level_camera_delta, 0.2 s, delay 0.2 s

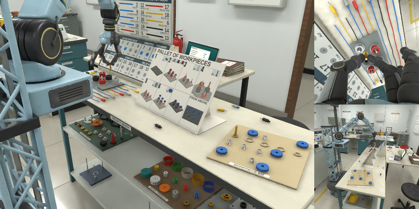R -274 417 1543, -7 100 -3, -97 -7 -22, 3, tips 0 -15 176, 30 100 173, 0 11 178, -30 108 170. Base. Camera 566, 0 41 91, 100 1 0

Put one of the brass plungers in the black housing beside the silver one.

R474524572501500500497t500504498i500500500m500492497r500502498 B500500500
